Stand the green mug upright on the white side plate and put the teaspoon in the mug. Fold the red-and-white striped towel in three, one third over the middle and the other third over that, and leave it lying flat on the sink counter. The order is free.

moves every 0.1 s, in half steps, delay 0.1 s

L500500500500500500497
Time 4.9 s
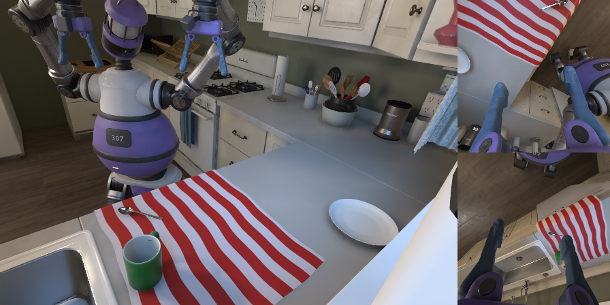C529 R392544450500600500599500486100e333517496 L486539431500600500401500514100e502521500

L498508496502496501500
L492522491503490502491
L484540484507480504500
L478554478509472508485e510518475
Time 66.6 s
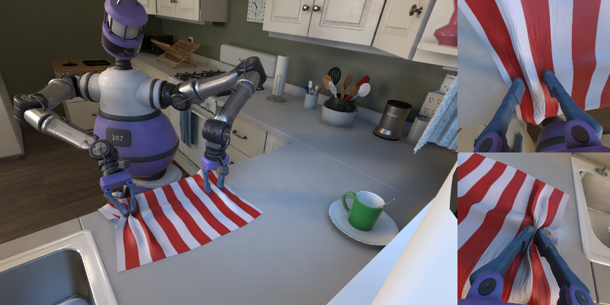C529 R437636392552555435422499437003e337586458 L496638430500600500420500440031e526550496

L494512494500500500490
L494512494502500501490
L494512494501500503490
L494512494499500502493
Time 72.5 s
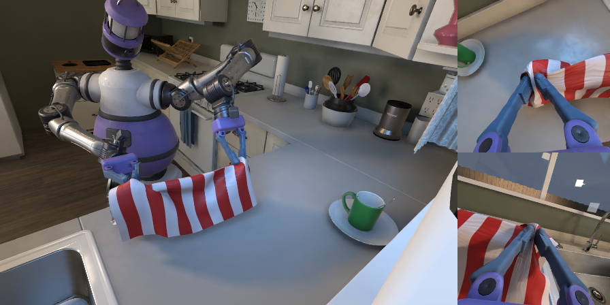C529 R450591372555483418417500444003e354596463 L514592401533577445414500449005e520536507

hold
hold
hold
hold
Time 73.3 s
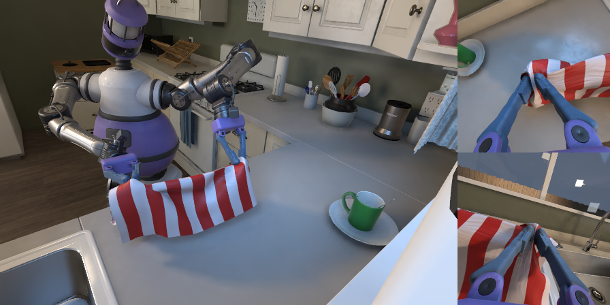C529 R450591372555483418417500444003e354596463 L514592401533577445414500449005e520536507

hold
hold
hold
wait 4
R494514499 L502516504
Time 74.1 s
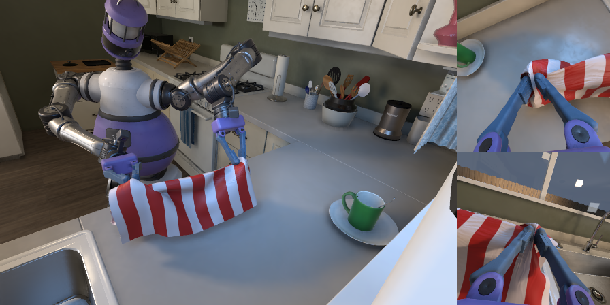C529 R450591372555483418417500444003e354596463 L514593401533577445414500449005e520536507

R493530505 L499530509
R485542519505502503500 L490544525504500500500
R476550537509502505500 L482550543509500505500
R470550552511502509500 L476552558512500507500
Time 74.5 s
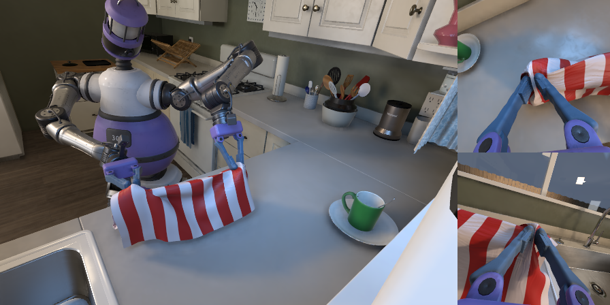C529 R447599377555487418417501444003e348600462 L512601406531579447414499449004e522538509

R466550559516502512500 L472552565515500506500
R465554561518502513500 L471554566518500508500
R466556559518502513500 L472556565520498509500e505504515
R468558555520502514500 L473560563519498511500e504504509
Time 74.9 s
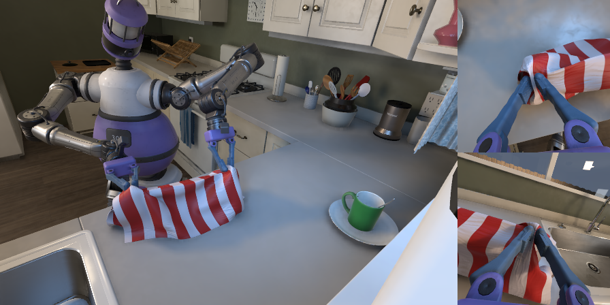C529 R441610390555501417417501445003e334600459 L505612420526586456414500449004e524540513

R470558552519502515500 L474562561519500511500e506508506
R470560552519502515500 L474564561522500510500
R470558552520502514500 L475562559520500509500
R471552550516502512500e475496499 L477554556517500507500
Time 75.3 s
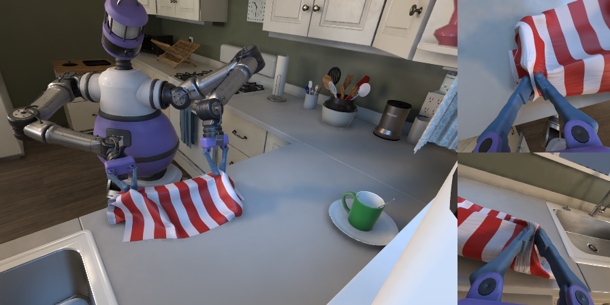C529 R435624404554520418416501445003e327600459 L499627434518594470414500449005e526542514

R473546547511500509500e477500500 L479546552510500506500
R473538542506500506500 L479538548507500504500
R475532539 L481530545
R480524530 L487522534
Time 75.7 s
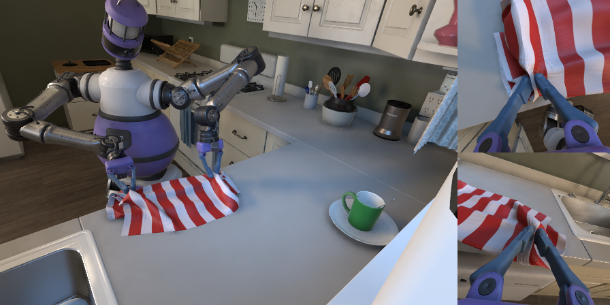C529 R430631413554524419417500444003e322601459 L494634443515595473414499449005e526543516

R485516519 L492516526
R491510508 L496508514
R495506501
hold
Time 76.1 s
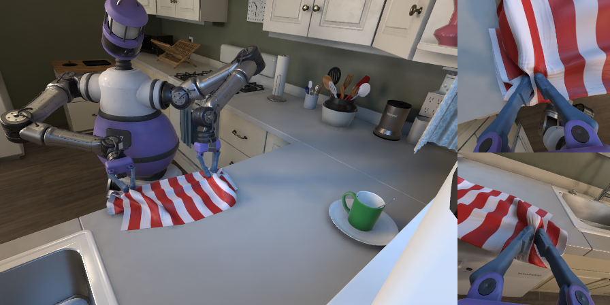C529 R429632415554524419417500445003e321603460 L493635446515595473414499449005e526543516

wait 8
R497502498502502501510 L503502502501500498503
R497502498502502501505
R497502498499502502513 L501502503503500499515
R500502500499500502500
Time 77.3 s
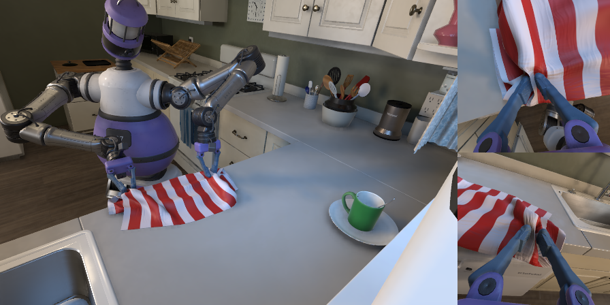C529 R428633415553525419416501445006e321603460 L493635446516595473414500449010e526542516

L500502500500500500500
hold
hold
hold
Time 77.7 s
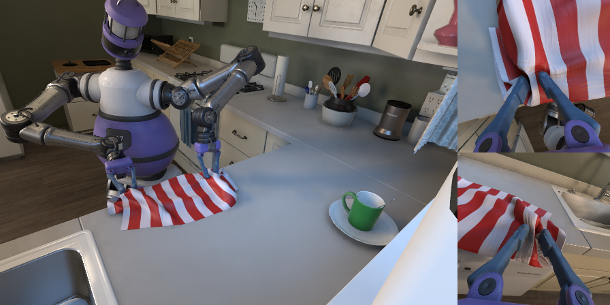C529 R428633415553525419416500445019e321603460 L493636446516595474414500449019e526543516

R500492500500500500508 L500492500500500500508
R502472501 L501472498
R506456494503500502513 L505456491503500502520
R514456480512500507500 L512456479510500506500
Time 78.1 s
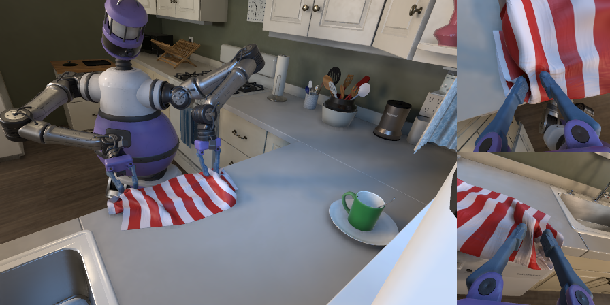C529 R429626414553527419416500445040e321599459 L494629445515596475414500449039e525541518

R521466468516500512510 L519464467516500509511
R525478466518500513500 L524474458521500512500
R523486472517500510504 L522482457521500512505
R517490478514500508500 L517488466516500509500e504514465
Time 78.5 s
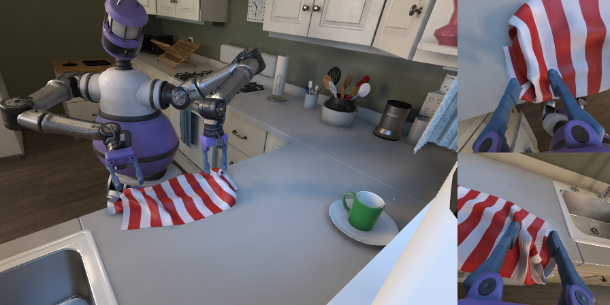C529 R434622407550542424416500445054e327588458 L499624436506599490414500449055e527545513

R511492485509500505500 L512492479509500505500e500506477
L505496491503500502500e501502491
hold
hold
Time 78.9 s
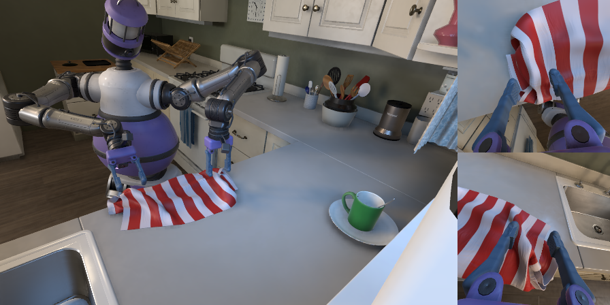C529 R435621406549544425416500445054e330586458 L500623434504600493414500449055e527545509

hold
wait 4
R502512501500500500505 L499510502
R503524502500500500514 L499522502500500500503
R508538502 L500538500
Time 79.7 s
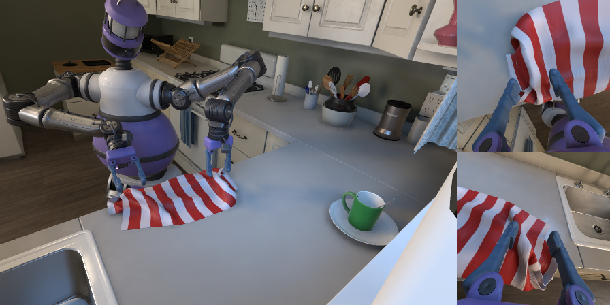C529 R435623406549544425416500445062e330587458 L500624435505600493414500449055e527546509

R508546502 L499546497
R505546503 L498544499
R503538502 L500536500
R504532498 L504530498
